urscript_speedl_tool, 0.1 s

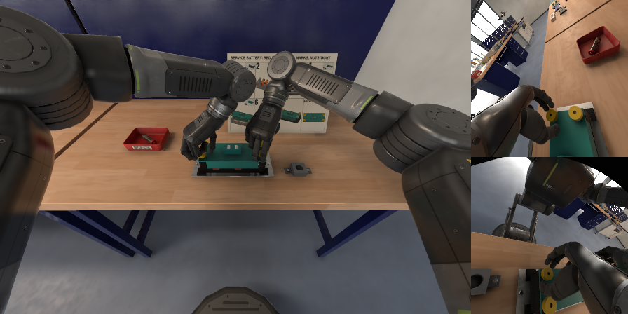R 85 328 341, -1 100 0, -49 -1 -87, 34, tips 15 22 124, 24 72 125, 7 72 125, -10 41 66, -21 40 59. L -101 328 343, 0 100 0, 92 0 39, 34, tips 15 -22 124, 24 -71 125, 7 -71 125, -10 -40 66, -21 -39 60. Base. Head 0 36. Camera 413, 0 71 70, 100 0 0

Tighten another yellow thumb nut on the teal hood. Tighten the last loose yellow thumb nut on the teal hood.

speedl(in_tool([-0.002, -0.002, 0.002, 0.00, 0.00, 0.00]), a=5) # right
rq_move(169) # right
set_thumb([0.002, 0.030, 0.000]) # right
set_index([-0.002, -0.033, 0.000]) # right
set_middle([0.000, -0.027, -0.002]) # right
set_ring([0.000, 0.000, 0.000]) # right
set_little([0.000, 0.000, 0.000]) # right
speedl(in_tool([0.000, 0.000, 0.000, 0.00, 0.00, 0.00]), a=5) # left
rq_move(167) # left
set_thumb([0.008, -0.022, 0.000]) # left
set_index([0.003, 0.019, 0.000]) # left
set_middle([0.000, 0.025, 0.000]) # left
set_ring([0.000, 0.000, 0.000]) # left
set_little([0.000, 0.000, 0.000]) # left
set_base([0.000, 0.000, 0.00])
set_head([0.00, 0.00])
